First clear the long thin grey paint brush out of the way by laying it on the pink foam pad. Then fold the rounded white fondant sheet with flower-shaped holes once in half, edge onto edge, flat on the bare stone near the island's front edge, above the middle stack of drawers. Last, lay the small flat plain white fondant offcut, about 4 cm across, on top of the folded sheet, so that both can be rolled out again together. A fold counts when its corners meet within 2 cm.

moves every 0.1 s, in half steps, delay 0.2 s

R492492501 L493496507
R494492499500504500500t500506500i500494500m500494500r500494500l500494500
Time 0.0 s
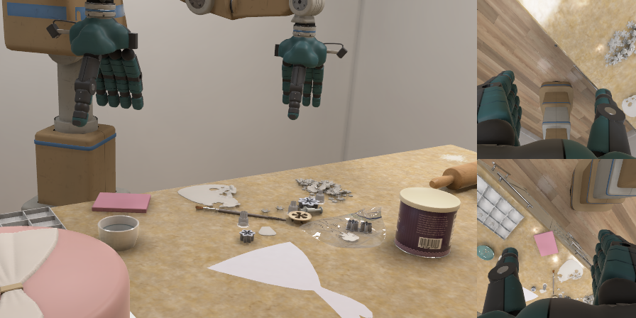C518 R434565540500600500523500597156t500404681i543593684m514593684r486593684l457593684e362460520 L547575626500600500478500402156t500597680i543407683m514407683r486407683l457407683e479509675

R498494498500508498500t500511500i500489500m500489500r500489500l500489500
R507498495500516498500t500511500i500489500m500489500r500489500l500489500
R515500492500528498500t500510499i500489500m500489500r500489500l500489500
R523504491500534498500t500509499i500489500m500489500r500489500l500489500 L491496505
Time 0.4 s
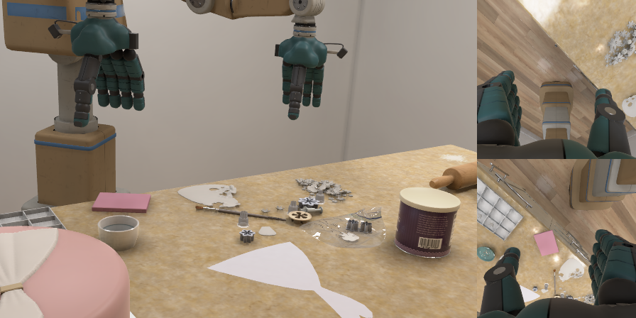C518 R435565539501600500529499596145t500413681i543583684m514583684r486583684l457583684e359471518 L547575626500600500478500402156t500597680i543407683m514407683r486407683l457407683e479509675

R527506491498536498500t500510499i500489499m500489499r500489499l500489499
R529506494500536498500t500510499i500490499m500490499r500490499l500490499
R529504494500536498500t500510500i500489500m500489500r500489500l500489500
R529506492500536498500t500511500i500488500m500488500r500488500l500488500
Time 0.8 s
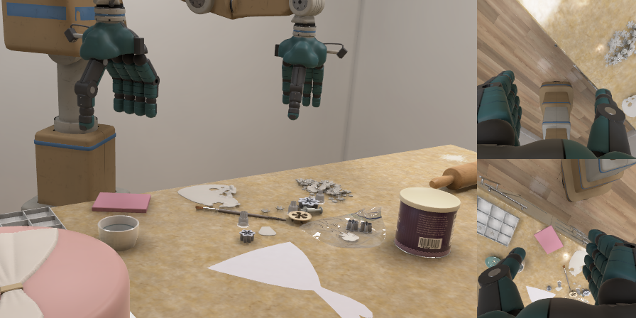C518 R442567537502600501553498585120t500424681i543570683m514570683r486570683l457570683e359497519 L547576625500600500478500402156t500597680i543407683m514407683r486407683l457407683e479509675

R529506492500536498500t500511500i500488500m500488500r500488500l500488500
R529506492498536498500t500511500i500488500m500488500r500488500l500488500
R529506492498536498500t500511500i500488500m500488500r500488500l500488500
R529506492500536498500t500511500i500488500m500488500r500488500l500488500
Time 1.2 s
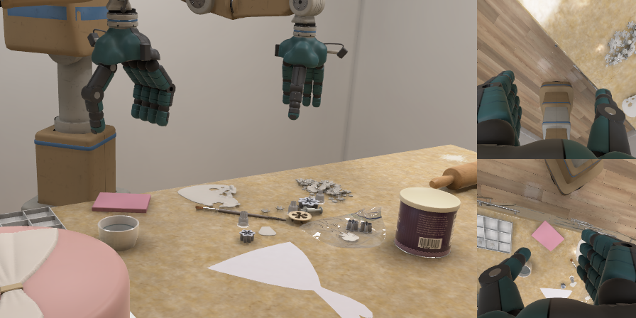C518 R449569535504600501574497567095t500435681i543556684m514556684r486556684l457556684e365512521 L547576625500600500478500402156t500597680i543407683m514407683r486407683l457407683e479509675

R529504492500536498500t500511500i500488500m500488500r500488500l500488500
R531504492501536496500t500511500i500488500m500488500r500488500l500488500
R531506492499534496500t500511500i500488500m500488500r500488500l500488500
R529506492498534498500t500512500i500495500m500495500r500495500l500495500
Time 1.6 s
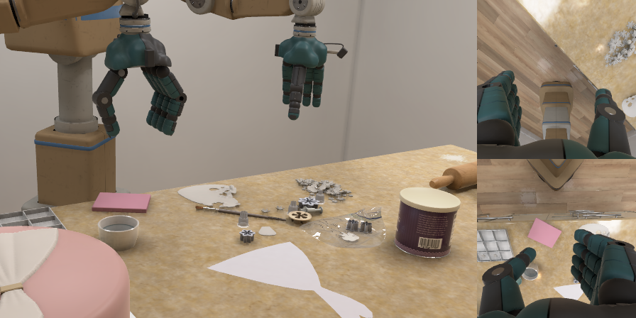C518 R456571532505600501590495544070t500446681i543542684m514542684r486542684l457542684e371522525 L547576625500600500478500402156t500597680i543407683m514407683r486407683l457407683e479509675

R529504494500536498500t500512500i500495500m500495500r500495500l500495500
R529504492500536498500t500512500i500496500m500496500r500496500l500496500
R529506492501536496500t500503499i500497499m500497499r500497499l500497499
R531506492501536496500t500511497i500493499m500493499r500493499l500493499
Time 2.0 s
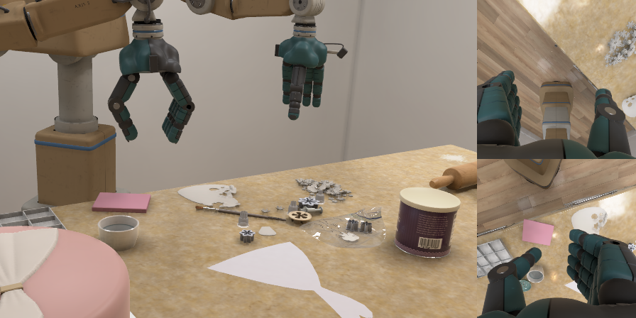C518 R463573530506600499598494518050t500458681i543534684m514534684r486534684l457534684e379529528 L547576625500600500478500402156t500597680i543407683m514407683r486407683l457407683e479509675

R531504492498536498500t500505500i500499500m500499500r500499500l500499500
R529504494498536498500t500507499i500498500m500498500r500498500l500498500
R531506494501536496500t500513497i500496499m500496499r500496499l500496499
R529506492501536496500t500501500i500501500m500501500r500501500l500501500
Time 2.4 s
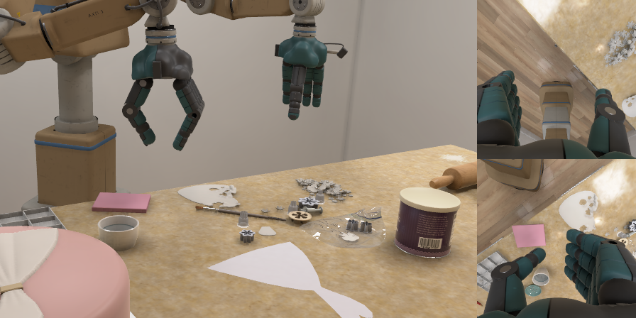C518 R471575528507600498599492490040t500465680i543530683m514530683r486530683l457530683e386534532 L547576625500600500478500402156t500597680i543407683m514407683r486407683l457407683e479509675

R529504492500534498500t500498501
R529504492500536498500i500503501m500503501r500503501l500503501
R531504492498536498500
R531506494499536496500
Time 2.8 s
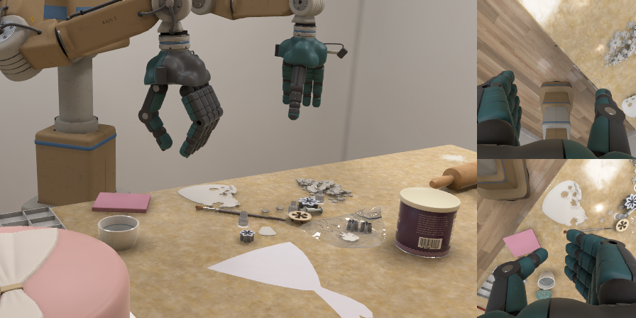C518 R478577525508600497593492463038t500467680i543531683m514531683r486531683l457531683e393537535 L547576625500600500478500402156t500597680i543407683m514407683r486407683l457407683e479509675

R531506494499536496500
R529506492500534498500
R527508493500532498500
R521518495502526500500
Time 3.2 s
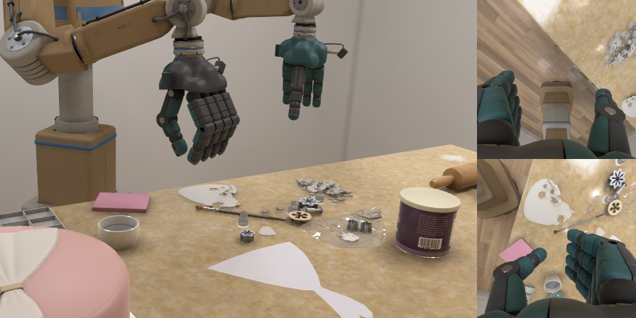C518 R485580523508600495579491440040t500466680i543531684m514531684r486531684l457531684e400539539 L547576625500600500478500402156t500597680i543407683m514407683r486407683l457407683e478509675

R512530498503516504500
R506536501503506506500
R502540502505502507500
R500534502505500507500
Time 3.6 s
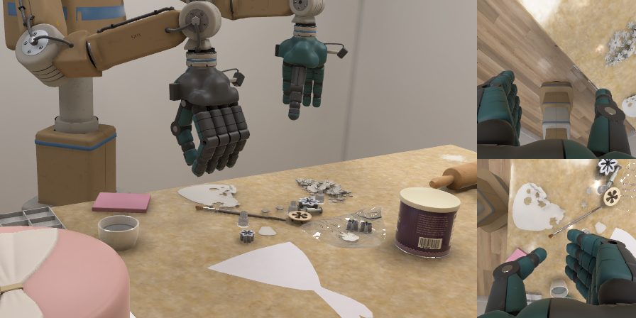C518 R489586522504600497571495429040t500466680i543531684m514531684r486531684l457531684e406540542 L547576625500600500478500402156t500597680i543407683m514407683r486407683l457407683e478509675

R498524502
R496512503500500502500
R496502503
hold
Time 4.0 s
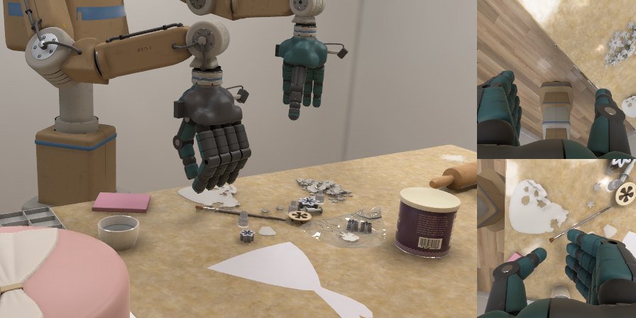C518 R489593522500600500571500429040t500466680i543531684m514531684r486531684l457531684e409542545 L547576625500600500478500402156t500597680i543407683m514407683r486407683l457407683e478509675

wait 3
R498494504
R496492503
R496492503
hold
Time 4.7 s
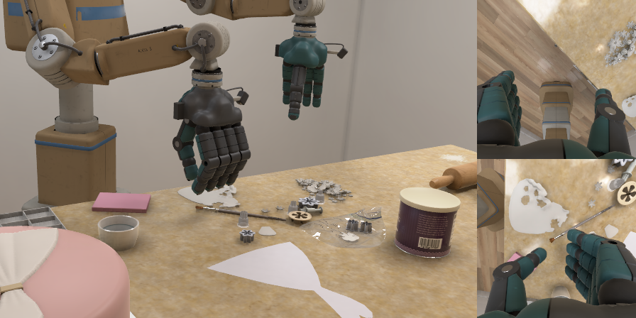C518 R489593522500600500571500429040t500466680i543531684m514531684r486531684l457531684e409542545 L547576625500600500478500402156t500597680i543407683m514407683r486407683l457407683e478509675

R498494504
hold
hold
R498500504
R499506504
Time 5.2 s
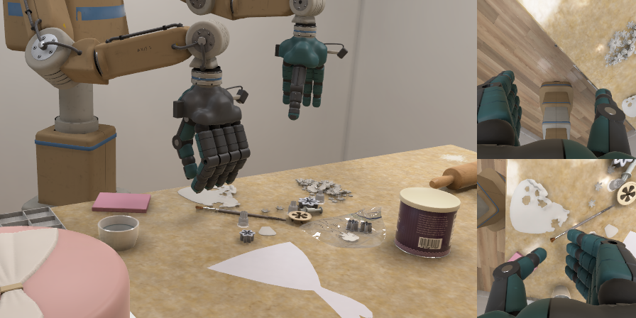C518 R488592522500600500571500429040t500466680i543531684m514531684r486531684l457531684e409542545 L547576625500600500478500402156t500597680i543407683m514407683r486407683l457407683e478509675

R499516504
R501524504
R501530504
R501530504
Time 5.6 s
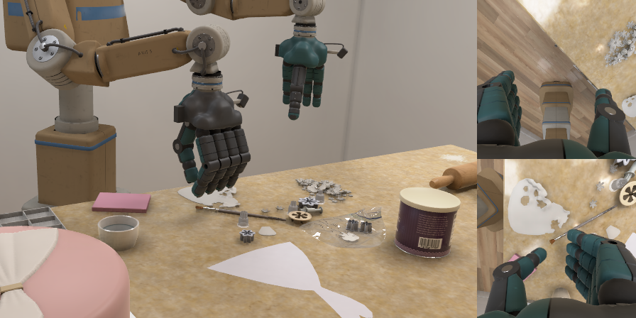C518 R489596522500600500571500429040t500466680i543531684m514531684r486531684l457531684e409543546 L547576625500600500478500402156t500597680i543407683m514407683r486407683l457407683e478509675

R502526502
R499520504500500498500
R498512504 L489494509
R498508502
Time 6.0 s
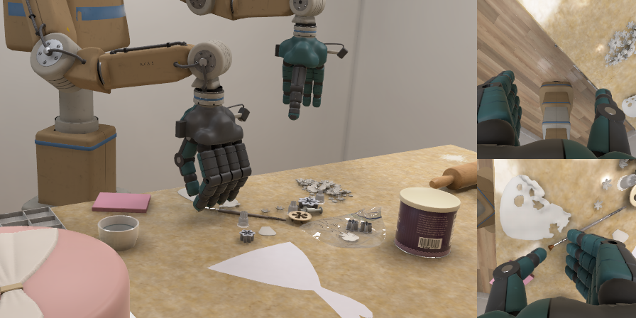C518 R490603522500600500571500429040t500466680i543531684m514531684r486531684l457531684e410545548 L547576625500600500478500402156t500597680i543407683m514407683r486407683l457407683e478509675

R498502502500500500500
hold
hold
hold
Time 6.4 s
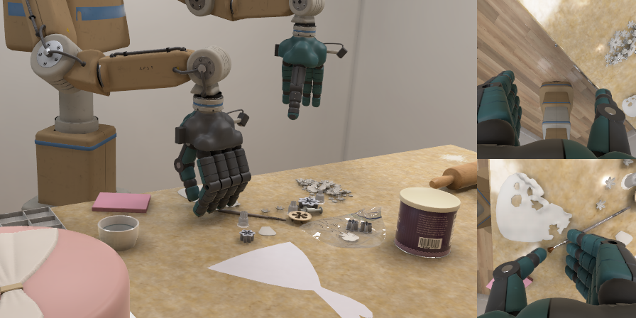C518 R490605522500600501571500429040t500466680i543531684m514531684r486531684l457531684e410545549 L547575626500600500478500402156t500597680i543407683m514407683r486407683l457407683e478510675

R498500504
R498502504498500500500
R498504504
R498504502
R498504502
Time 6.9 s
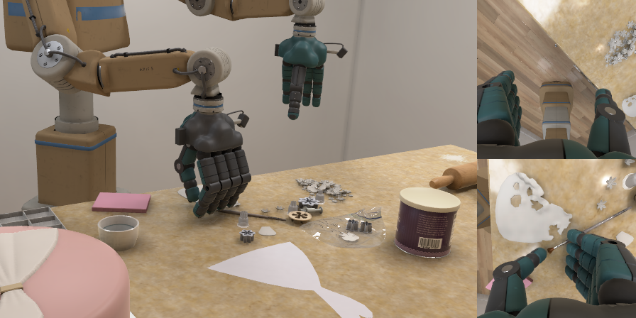C518 R490606522500600500571500429040t500466680i543531684m514531684r486531684l457531684e410545549 L547575626500600500478500402156t500597680i543407683m514407683r486407683l457407683e478510675

R498502504
R498502504
R498504504
R498496504
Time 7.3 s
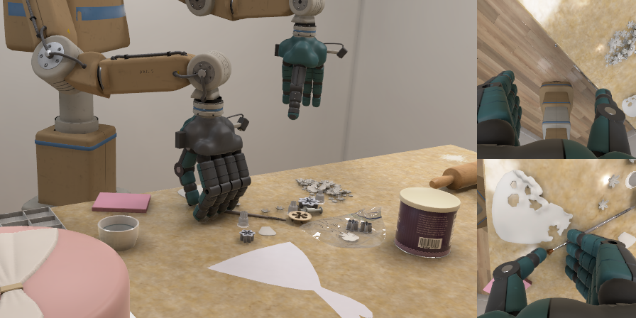C518 R490607522500600500571500429040t500466680i543531684m514531684r486531684l457531684e410546550 L547575626500600500478500402156t500597680i543407683m514407683r486407683l457407683e478510675

hold
hold
hold
hold
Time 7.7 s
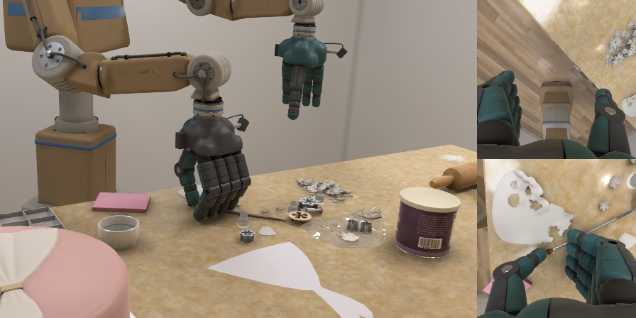C518 R490607522500600500571500429040t500466680i543531684m514531684r486531684l457531684e410546550 L547575626500600500478500402156t500597680i543407683m514407683r486407683l457407683e478510675

hold
R496494501
R496494499t500502500i500498500m500498500r500498500l500498500
R496494501500502500500i500499500m500499500r500499500l500499500
R498494504500506500500t500507498i500497499m500497499r500497499l500497499
R498494504500508500500t500504500i500496500m500496500r500496500l500496500
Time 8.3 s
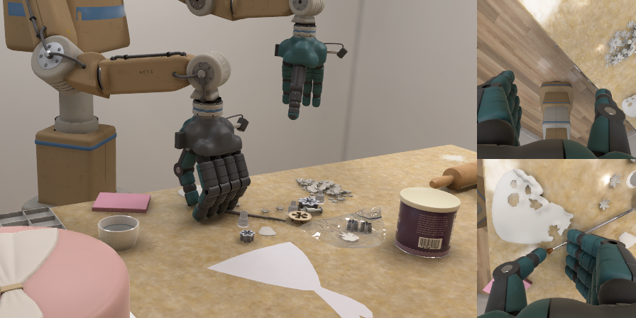C518 R489607522500600500571500429039t500466680i543531684m514531684r486531684l457531684e410546550 L547575626500600500478500402156t500597680i543407683m514407683r486407683l457407683e478510675

R498496504500508500500t500504499i500497499m500497499r500497499l500497499
R499496504500510500500t500500501i500499500m500499500r500499500l500499500
R499496504498514500500t500503501i500496500m500496500r500496500l500496500
R499494504498514500500
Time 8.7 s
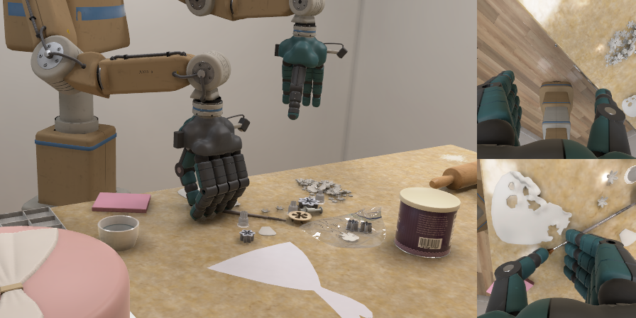C518 R489607522500600500566500425031t500470679i543527683m514527683r486527683l457527683e410546550 L547575626500600500478500402156t500597680i543407683m514407683r486407683l457407683e478510675

R498496504500514500500t500504500
R498494502500514498500t500505500i500496500m500496500r500496500l500496500
R498496502500514500500t500505500i500496500m500496500r500496500l500496500
R498496502500512500500i500496500m500496500r500496500l500496500
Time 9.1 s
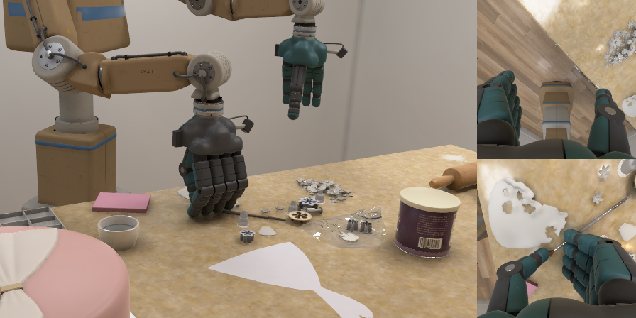C518 R490607522500600500558500419025t500473680i543524683m514524683r486524683l457524683e410546550 L547575626500600500478500402156t500597680i543407683m514407683r486407683l457407683e478510675

R499496504500512500500t500504500i500496500m500496500r500496500l500496500
R498496502500514500500t500504500i500496500m500496500r500496500l500496500
R498496502500514500500t500504500i500496500m500496500r500496500l500496500
R498496498500512500500t500504500i500496500m500496500r500496500l500496500
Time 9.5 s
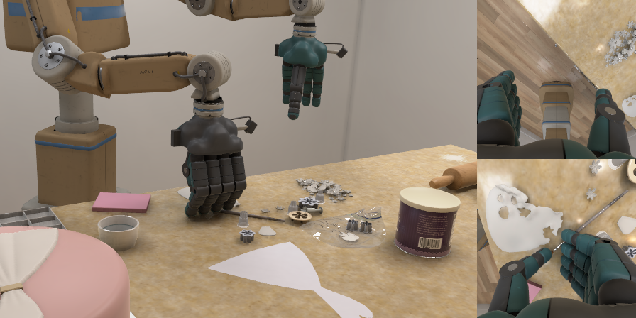C518 R490607522500600500550500413016t500477680i543519683m514519683r486519683l457519683e410546550 L547575626500600500478500402156t500597680i543407683m514407683r486407683l457407683e478510675

R498496498500510500500t500501500i500496500m500496500r500496500l500496500
R498496500500510500500t500499500i500496500m500496500r500496500l500496500
R496496503498508500500i500496500m500496500r500496500l500496500
R493496505498506500500i500496500m500496500r500496500l500496500
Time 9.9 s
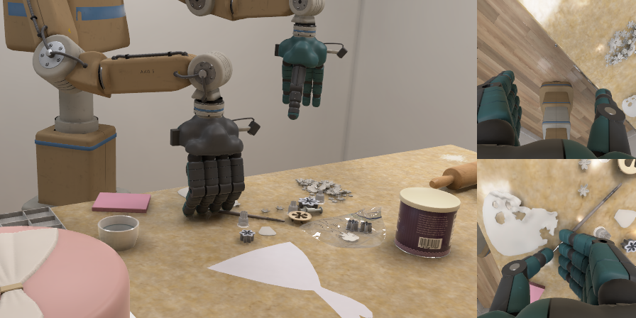C518 R490607522500600500542500409008t500480680i543514683m514514683r486514683l457514683e411545550 L547575626500600500478500402156t500597680i543407683m514407683r486407683l457407683e478510675

R493496505500506500500i500496500m500496500r500496500l500496500
Ri500496500m500496500r500496500l500496500
R498496504t500509497i500499499m500498499r500499499l500499499
Rt500518492i500496497m500496497r500496497l500496497
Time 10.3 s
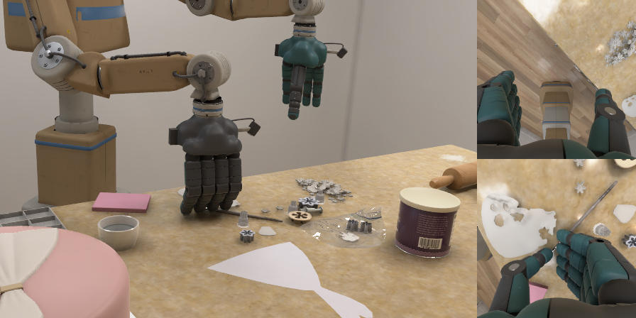C518 R489607522500600500537500407005t500478680i543509683m514509683r486509683l457509683e410546550 L547575626500600500478500402156t500597680i543407683m514407683r486407683l457407683e478510675

Rt500525488i500493496m500493496r500493496l500493496
hold
hold
R498498504t500518491
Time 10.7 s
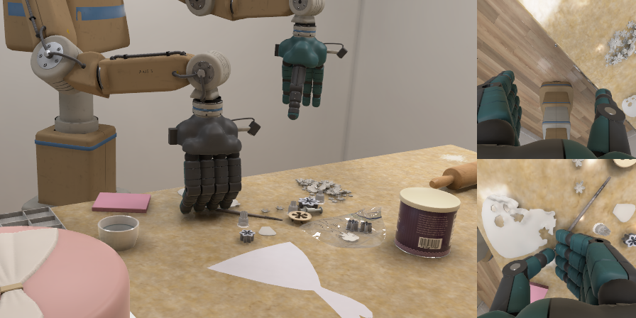C518 R490607522501600499537499407000t500484678i543508682m514509682r486508682l457508682e409546549 L547575626500600500478500402156t500597680i543407683m514407683r486407683l457407683e478510675

R498496504
R498492504
R498490504
R498486502
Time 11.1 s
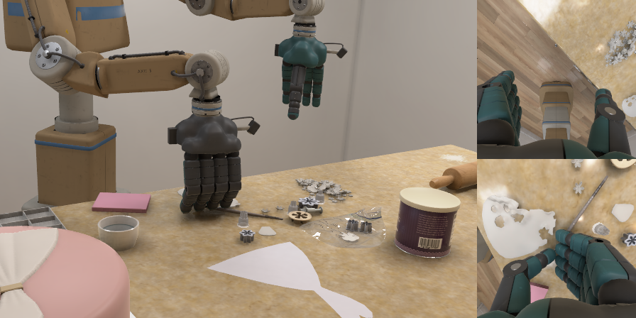C518 R490606522501600500537499407000t500485678i543508682m514509682r486508682l457508682e409546549 L547575626500600500478500402156t500597680i543407683m514407683r486407683l457407683e478510675

R496476501
R498466502
R498460502
R498458502
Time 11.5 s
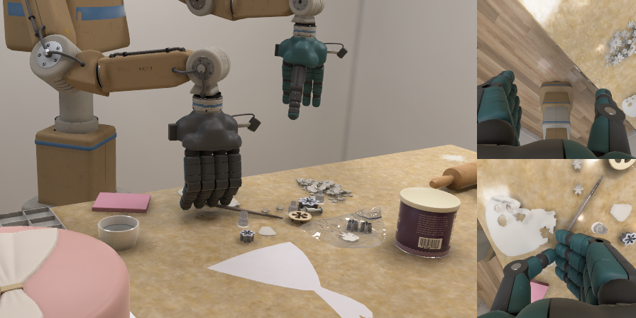C518 R489603522500600500537500407000t500488676i543509682m514509682r486509682l457509682e409545548 L547575626500600500478500402156t500597680i543407683m514407683r486407683l457407683e478510675

R498468504
R498478504
R498488502
hold
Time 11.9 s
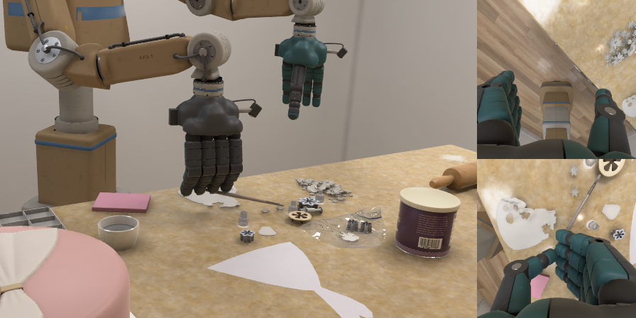C518 R490597522500600500537500407000t500488676i543509682m514509682r486509682l457509682e410543546 L547575626500600500478500402156t500597680i543407683m514407683r486407683l457407683e478510675

hold
hold
R490494503
R477492503500498498500
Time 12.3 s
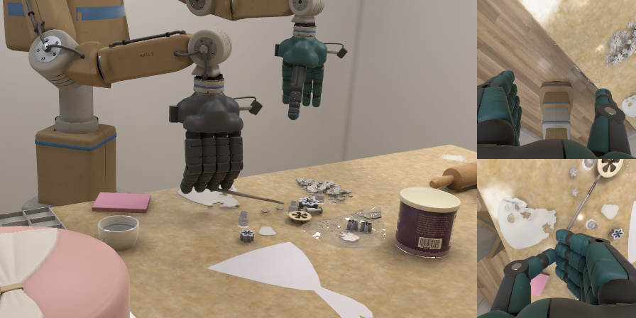C518 R490596522500600500537500407000t500488676i543509682m514509682r486509682l457509682e410543546 L547575626500600500478500402156t500597680i543407683m514407683r486407683l457407683e478510675

R461488505
R445486505500496498500
R431490505501494496500
R421494504501494496500
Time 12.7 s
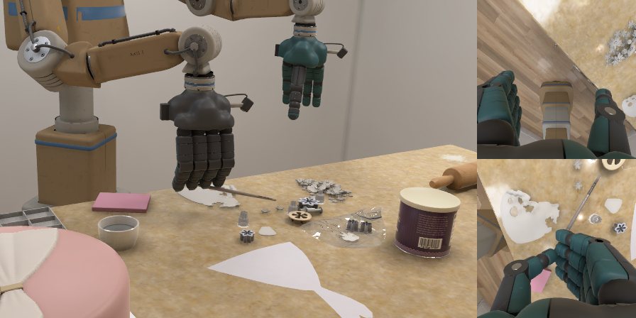C518 R482594522501600499539499408000t500488676i543509682m514509682r486509682l457509682e401543543 L547575626500600500478500402156t500597680i543407683m514407683r486407683l457407683e478510675

R413496505500494498500
R410496507500492498500
R408496506502492496500
R407498504502492496500
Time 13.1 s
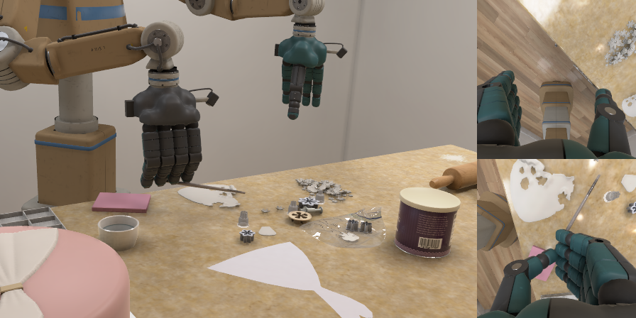C518 R464594523504600499544497410000t500489676i543509682m514509682r486509682l457509682e380541537 L547575626500600500478500402156t500597680i543407683m514407683r486407683l457407683e478510675

R405498504502494496500
R407498504502494496500
R413500505501494496500
R423502504500494498500
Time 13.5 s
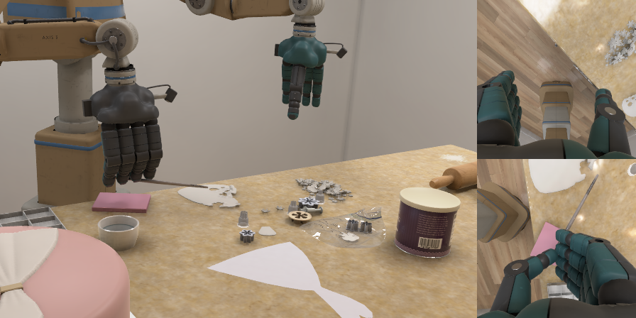C518 R445594524507600500548496413000t500489675i543509682m514509682r486509682l457509682e356526529 L547575626500600500478500402156t500597680i543407683m514407683r486407683l457407683e479510675

R441510505502496498500
R459518503502498498500
R472522500500498500500
R482522502
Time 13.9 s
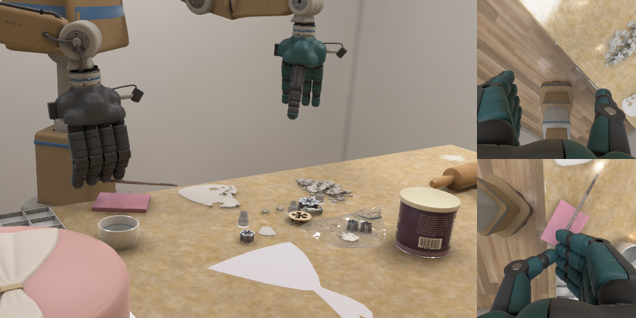C518 R432598525509600500551496414000t500489675i543509682m514509682r486509682l457509682e344512527 L546575626500600500478500402156t500597680i543407683m514407683r486407683l457407683e479509675

R488516502
R492510503
R494502503
hold
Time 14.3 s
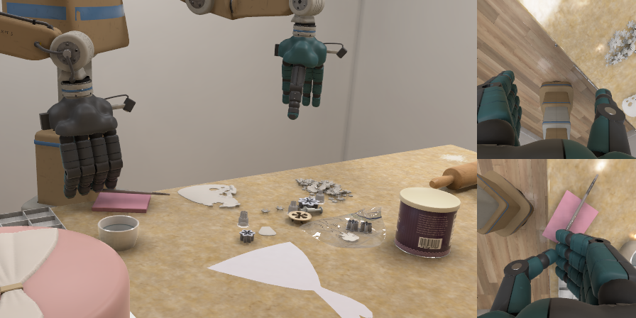C518 R429602525509600501552496415000t500489675i543509682m514509682r486509682l457509682e342516529 L547575626500600500478500402156t500597680i543407683m514407683r486407683l457407683e479509675

hold
hold
R498496502
R498500500
R500502500500502500500
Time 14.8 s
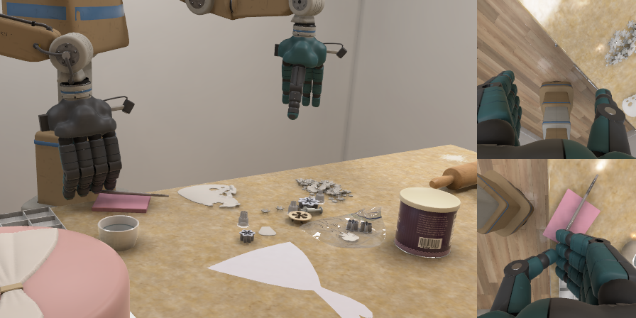C518 R429602525509600500552496415000t500489675i543509682m514509682r486509682l457509682e342516529 L547575626500600500478500402156t500597680i543407683m514407683r486407683l457407683e479509675

R500502502
R498502504
R498502504
R498502502
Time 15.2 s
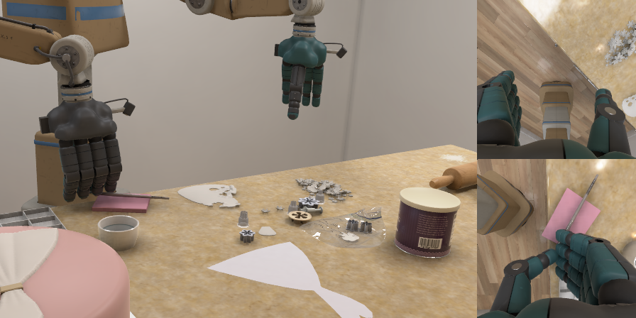C518 R429604524509600501551496414000t500489675i543509682m514509682r486509682l457509682e342518530 L547575626500600500478500402156t500597680i543407683m514407683r486407683l457407683e479509675

R498502502
R498502502
R498502502
R496494501
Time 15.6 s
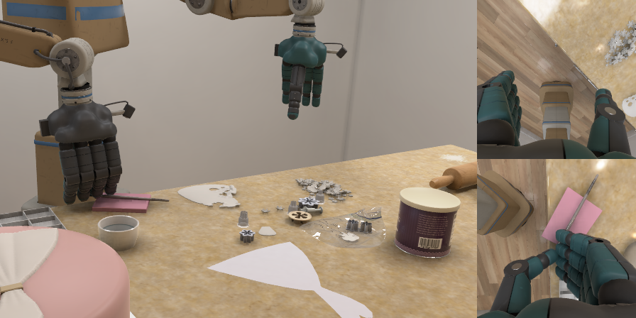C518 R430605524509600501551496414000t500489675i543509682m514509682r486509682l457509682e342519531 L547575626500600500478500402156t500597680i543407683m514407683r486407683l457407683e479509675

hold
hold
hold
L493496507
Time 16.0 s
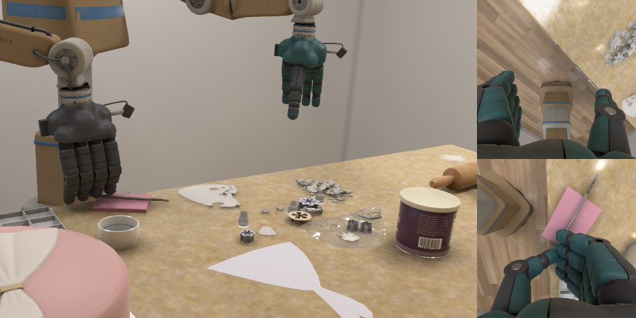C518 R429605524509600501551496414000t500489675i543509682m514509682r486509682l457509682e342519531 L547575626500600500478500402156t500597680i543407683m514407683r486407683l457407683e479509675

hold
R498496504t500511495i500494497m500494497r500494497l500494497
R495496505t500504500i500499499m500499499r500499499l500499499
R495496507t500493504i500507501m500506501r500507501l500507501
R495496507t500490505i500509501m500508501r500509501l500509501
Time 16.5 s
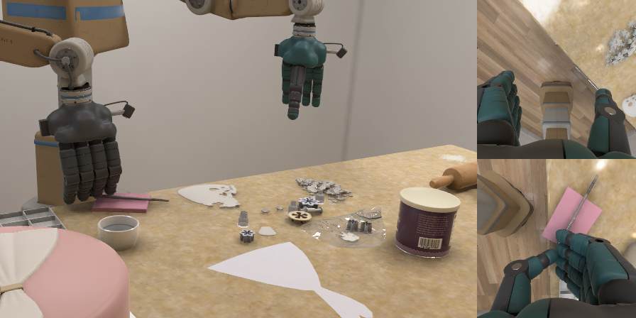C518 R429605525509600501551496414000t500489676i543509682m514509682r486509682l457509682e342519531 L547575626500600500478500402156t500597680i543407683m514407683r486407683l457407683e479509675

R495496507t500486505i500510501m500510501r500509501l500509501
R495496507t500490503
R495494505t500495501i500503500m500503500
hold
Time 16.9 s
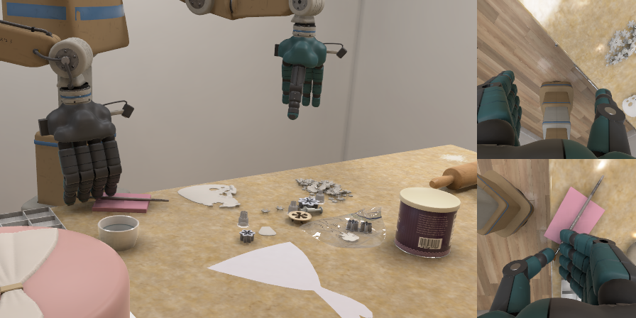C518 R428605526509600500551496414014t500479680i543519683m514519683r486519683l457519683e341519531 L547575626500600500478500402156t500597680i543407683m514407683r486407683l457407683e479509675

R498488504
R498482504
R498472502
R498464502
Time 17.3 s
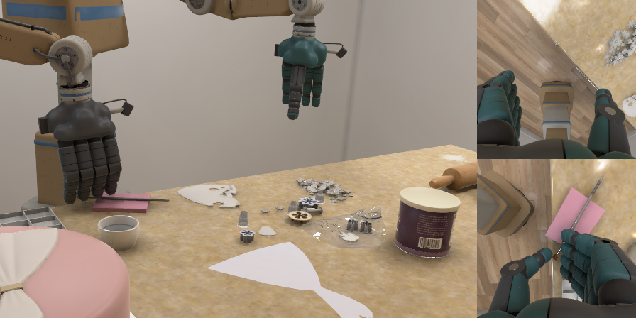C518 R428603526509600500551496414016t500478680i543520683m514520683r486520683l457520683e341517530 L547575626500600500478500402156t500597680i543407683m514407683r486407683l457407683e479509675

R496454501
R498448502
R498456502
hold
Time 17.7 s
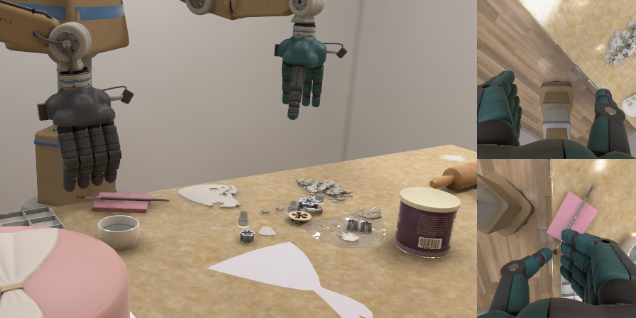C518 R428593526509600500551496414016t500478680i543520683m514520683r486520683l457520683e343502524 L547575626500600500478500402156t500597680i543407683m514407683r486407683l457407683e479509675

L493496505
R496496501
hold
hold
